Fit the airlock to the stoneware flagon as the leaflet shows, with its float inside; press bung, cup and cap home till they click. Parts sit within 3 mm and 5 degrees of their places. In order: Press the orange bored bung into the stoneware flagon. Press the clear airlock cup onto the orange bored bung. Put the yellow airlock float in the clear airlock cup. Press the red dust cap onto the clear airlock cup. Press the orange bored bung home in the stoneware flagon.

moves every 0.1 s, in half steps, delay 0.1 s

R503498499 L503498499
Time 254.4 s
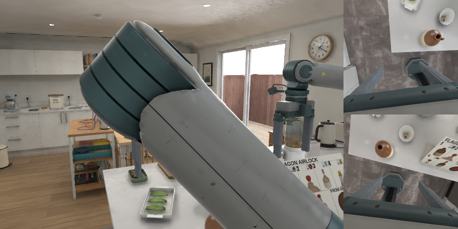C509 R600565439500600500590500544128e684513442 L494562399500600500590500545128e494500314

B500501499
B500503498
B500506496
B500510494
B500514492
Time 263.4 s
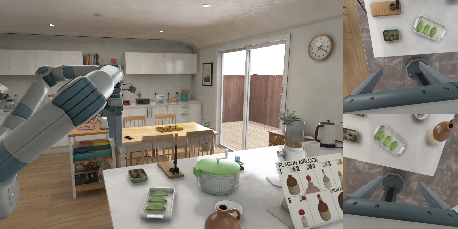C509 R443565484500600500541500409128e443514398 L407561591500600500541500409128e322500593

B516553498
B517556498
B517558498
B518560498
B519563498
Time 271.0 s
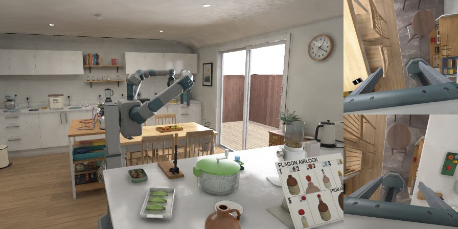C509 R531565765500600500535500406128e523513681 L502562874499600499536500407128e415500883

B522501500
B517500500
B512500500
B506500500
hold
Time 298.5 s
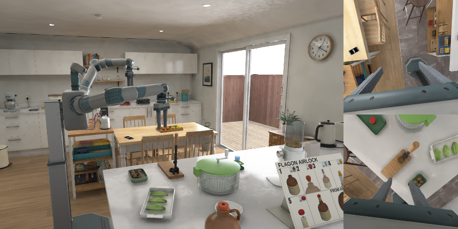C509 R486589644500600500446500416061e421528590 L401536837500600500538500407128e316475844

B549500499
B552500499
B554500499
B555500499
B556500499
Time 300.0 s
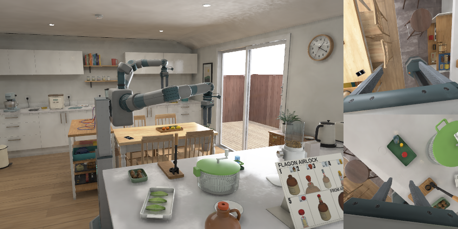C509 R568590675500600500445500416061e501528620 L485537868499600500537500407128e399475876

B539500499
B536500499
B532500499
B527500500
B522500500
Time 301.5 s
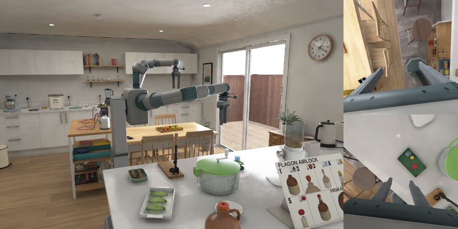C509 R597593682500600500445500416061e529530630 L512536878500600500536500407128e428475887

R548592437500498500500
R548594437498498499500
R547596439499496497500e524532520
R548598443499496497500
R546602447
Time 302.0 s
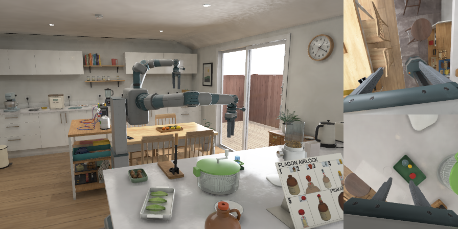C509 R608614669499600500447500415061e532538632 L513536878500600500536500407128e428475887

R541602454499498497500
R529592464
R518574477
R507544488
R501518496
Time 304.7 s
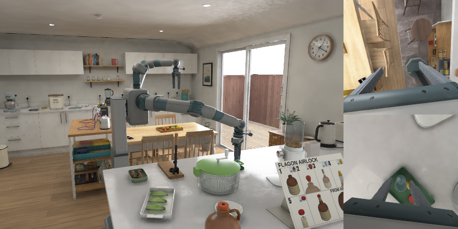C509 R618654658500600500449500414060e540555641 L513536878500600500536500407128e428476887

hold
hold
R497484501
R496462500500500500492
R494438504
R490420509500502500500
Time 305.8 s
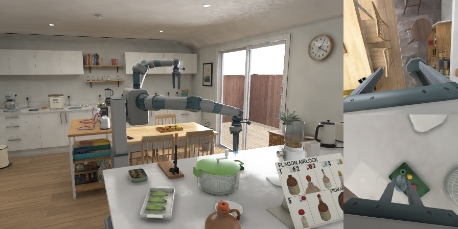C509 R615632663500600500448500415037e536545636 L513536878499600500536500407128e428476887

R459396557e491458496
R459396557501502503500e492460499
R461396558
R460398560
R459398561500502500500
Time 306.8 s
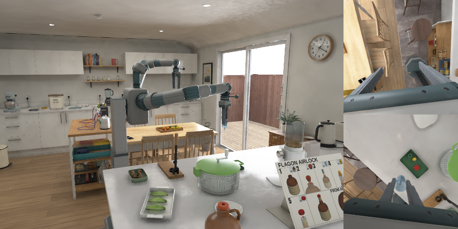C509 R599590687501600500446500416037e532528634 L513537878500600500536500407128e428475887

hold
R496498499
R496498499
hold
hold
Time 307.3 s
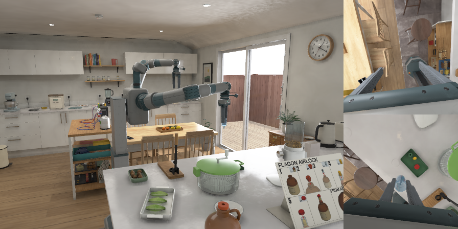C509 R599589688500600500446500416037e532528635 L513537878500600500536500407128e428475887

B497500500
B490500500
B481500500
B473500501
B466500501
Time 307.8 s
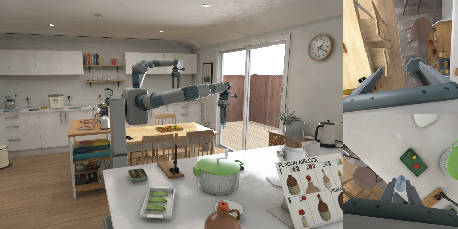C509 R596590687500600500446499416037e528528633 L510537877499600499536500407128e423475886

B459500501
B453500501
B448500501
B443500501
B439499501
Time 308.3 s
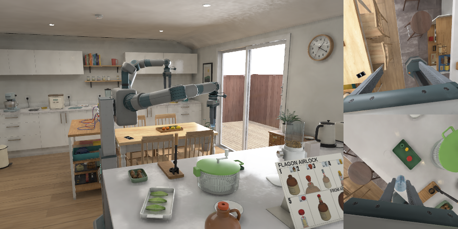C509 R574589679500600500447500415037e507528625 L487537869499600500537500407128e401475877

B435499502
B432500502
B430500501
B430500501
B429500502
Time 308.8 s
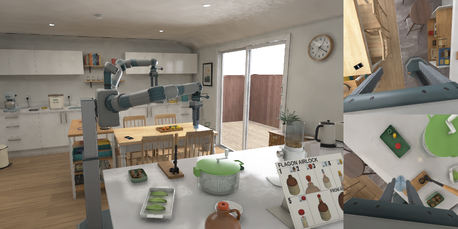C509 R540589666500600500447500415037e474528612 L452536856500600500537500407128e367475864

B430500502
B432500502
B434500501
B437499501
B442499501
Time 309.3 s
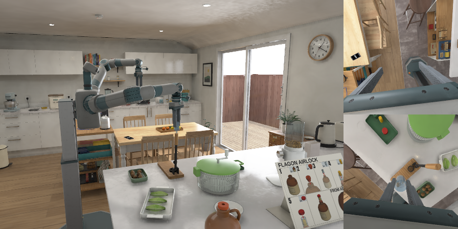C509 R505589654500600500448500415037e440528600 L416536843500600500538500407128e331475850

B447500501
B452500501
B458500501
B464500501
B471500501
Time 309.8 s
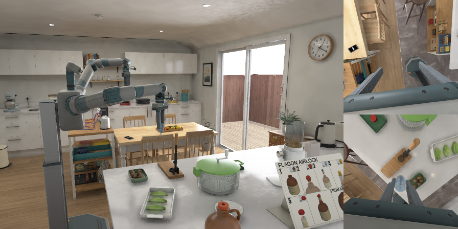C509 R479589644500600500448500415037e414528590 L389536832500600500538500408128e305475840

B479500501
B487500500
hold
B499497500
B499493500
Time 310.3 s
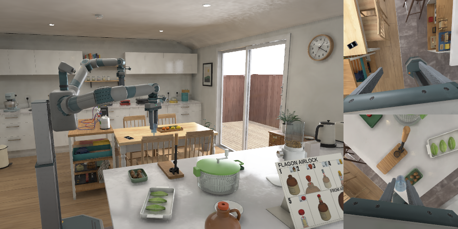C509 R470589640500600500448500415037e405528586 L380536829500600500538500408128e295475836

B498487500
B498481501
R493496491502500501500 B497476501
B496471500
B495466500
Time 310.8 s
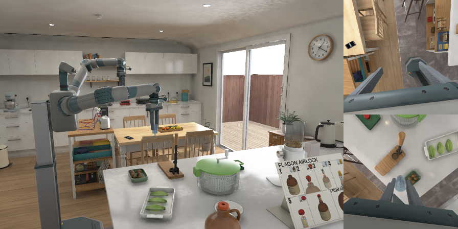C509 R472589633500600500448500414037e407528578 L381537822500600499538500408128e296475828

B495461501
B495456501
B494452500
B493448500
B493444501
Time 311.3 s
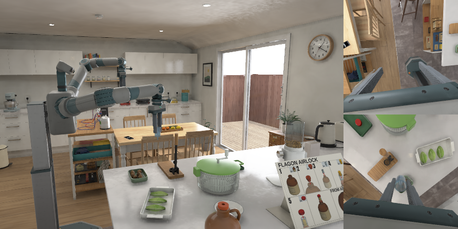C509 R478589612499600500448500414037e413528557 L387537800500600499539500408128e302475806

B492441501
B492438500
B492436500
B492434501
B491432501
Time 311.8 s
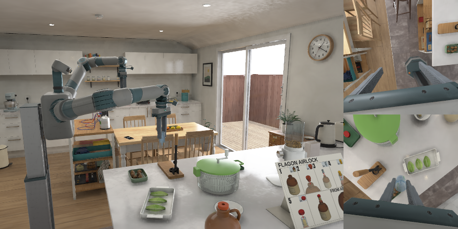C509 R487589580500600500449500414037e422528525 L396537768500600500539500408128e311475774

B491431501
B491430501
B491430501
B490430501
B491431501
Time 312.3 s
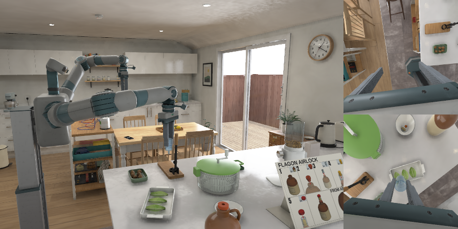C509 R497589543499600500449500414037e432528488 L405536731500600500539500408128e320475737

B491432501
B491433501
B491435500
B492438500
B493441501
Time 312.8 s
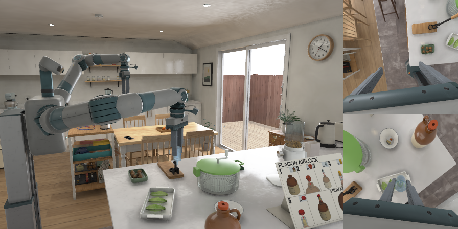C509 R507589507499600500449500414037e442528452 L415536695500600500539500408128e329475701

B493444501
B493447501
B494451500
B494455500
B495460500
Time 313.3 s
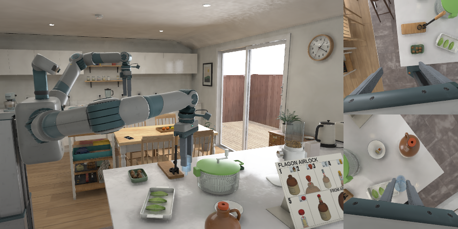C509 R516589478499600500449500414037e451528423 L423536666500600500540500408128e337475672

B495465501
B496470501
B497475500
B498481500
B498486500
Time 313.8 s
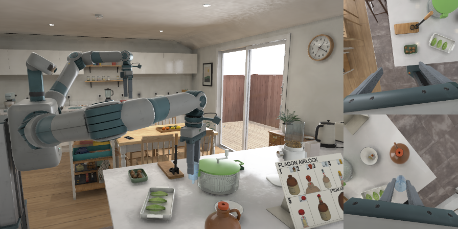C509 R521589461499600500450500414037e456528406 L427536648500600500540500408128e342475654

B499491500
hold
hold
hold
hold
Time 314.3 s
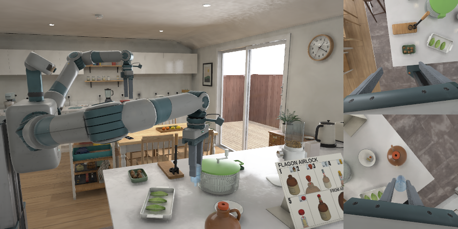C509 R522589457499600500450500414037e457528402 L429536644500600500540500408128e343475650

hold
hold
hold
hold
hold
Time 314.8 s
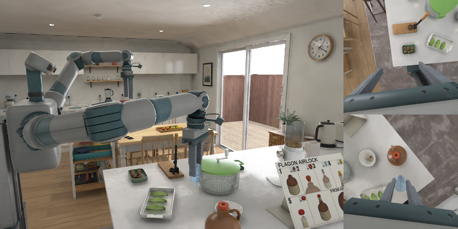C509 R522589457499600500449500414037e457528402 L429536644500600500540500408128e343475650

R502498501
R523502497
R551506492
R577512487500502500500
R589518486499502497500
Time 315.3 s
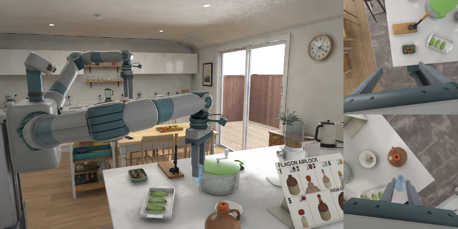C509 R526590456499600500449500414037e459528404 L428536644500600500540500408128e343475650

R589528486499504497500
R582534487
R561538489
R540540493
R517534496
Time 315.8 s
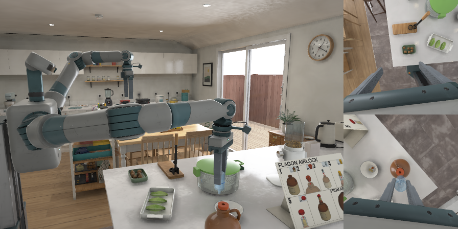C509 R545597453498600501448500415037e468531417 L429537644500600500540500408128e343475650

R505526498
R498516499499500497500
R496512500
hold
R497502501
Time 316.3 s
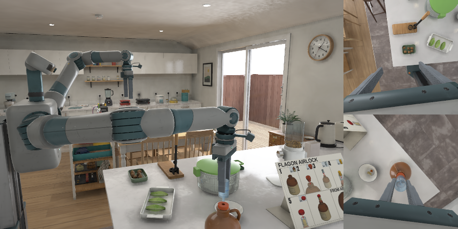C509 R548603453500600500448500415037e469534418 L428536644500600500540500408128e343475650

hold
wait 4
R496496500
R494496498
hold
hold
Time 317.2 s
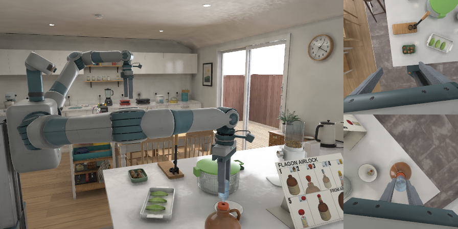C509 R548603453500600500448500415037e469534418 L429537644500600500540500408128e343475650

hold
R497502503
R497506503
R496512505
R497516503
R497520501
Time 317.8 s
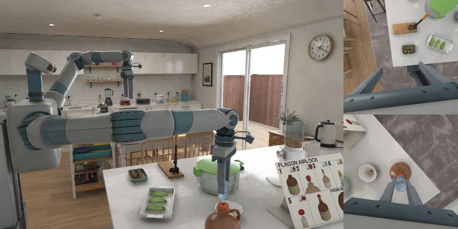C509 R547605453500600500448500415037e469535418 L429537644500600500540500408128e343475650

R497520501
R497520501e505504509
R496520500
R496520500
R497518501
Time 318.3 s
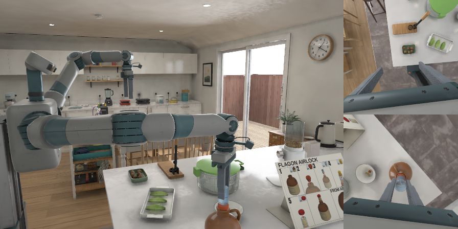C509 R547610453500600500448500415037e469536418 L429536644500600500540500408128e343475650

R497512501
hold
hold
hold
R497508501500500500520
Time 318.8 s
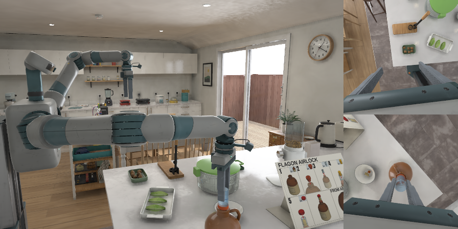C509 R547611453500600500448500415037e469537418 L428536644500600500540500408128e343475650

hold
hold
hold
R494490499
R494466499
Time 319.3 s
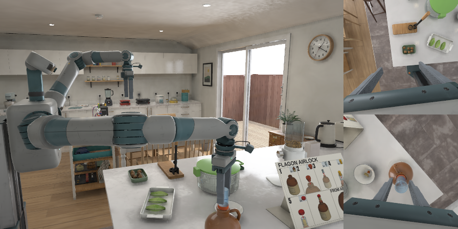C509 R548613453500600500448500415057e470537418 L429537644499600500540500408128e343475650

R496440500500498500500
R498414499500496500500
R497404501500494500500
R486416503500494500500
R468436504500494500500
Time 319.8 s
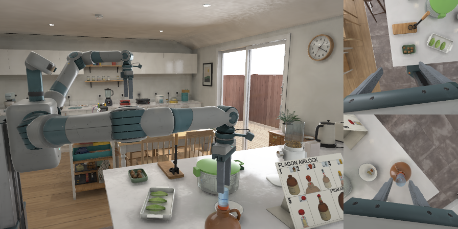C509 R547600453500600500450500414057e469532418 L429537644500600500540500408128e343475650

R436458503500494500500
R407470504500494500500
R387480506501492503500e452492429
R381486508501492503486
R394494509
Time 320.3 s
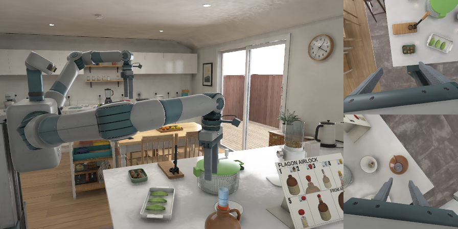C509 R533590454501600500454500411057e461528407 L429537644500600500540500408128e343475650

R416498508
R449498507
hold
hold
hold
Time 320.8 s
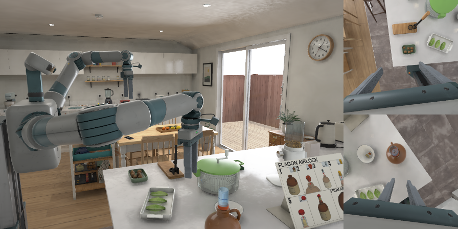C509 R517589455500600500456500410043e454529398 L428536644500600500540500408128e343475650

R496498500
hold
B500503500
B501508500
B502514500
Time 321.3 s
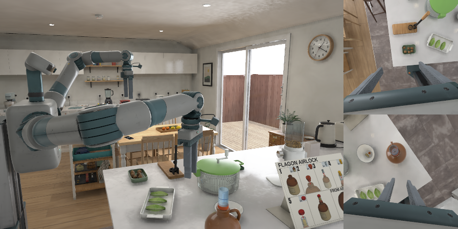C509 R517590455500600500456500410043e454529398 L428536644500600500540500408128e343475650

B503520499
B503527499
B504532499
B504537500
B505542499
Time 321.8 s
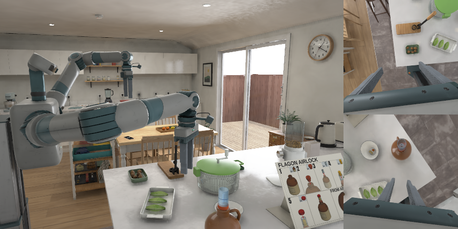C509 R514590467499600500456500410043e451529410 L426537656499600500539500408128e340476662

B506546499
B506550499
B506555499
B507559499
B508562499
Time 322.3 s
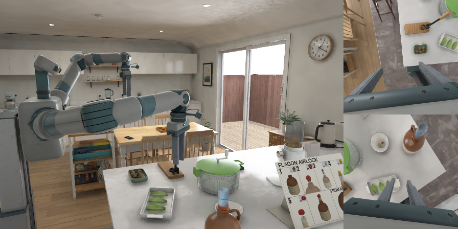C509 R506590491499600500455500411043e443529435 L419536681499600500539500408128e333475687

B508565499
B508568498
B508569498
B509571498
B509572499
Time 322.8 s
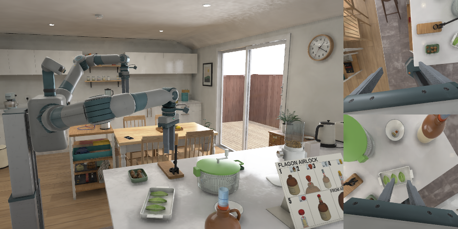C509 R496590525500600500455500411043e432529469 L410537716500600500539500408128e324475722

B509572499
B509572499
B509572498
B508571498
B508570499
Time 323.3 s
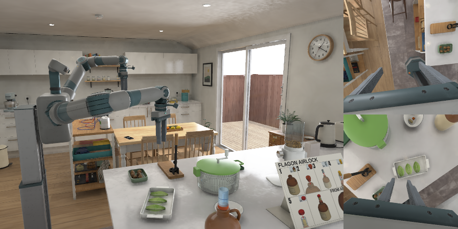C509 R485590563500600500454500411043e421529507 L400537754500600500538500408128e315475761

B508568499
B508565498
B508562498
B507560499
B507556499
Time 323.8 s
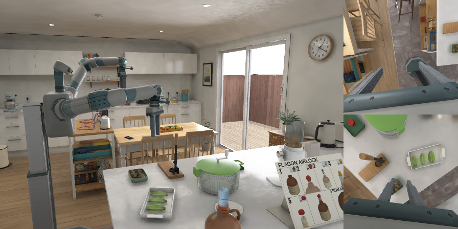C509 R475589598500600500454500411043e411529542 L391537789500600499538500407128e306475796

B506552499
B506547499
B505542499
B504537499
B504533499
